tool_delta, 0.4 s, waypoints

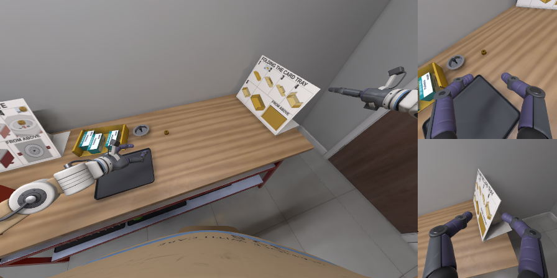R 508 326 492, -26 41 88, 95 29 15, 55, tips 0 -36 146, 0 35 147. L -300 504 340, 25 57 78, 91 13 -38, 52, tips 0 34 146, 0 -34 147. Base. Head 0 52. Camera 649, 0 79 62, 100 0 0

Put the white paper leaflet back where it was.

R528520501498502506501t500500500i500501500 L509531494493501506499t500500500i500500500 B500499500 E500499
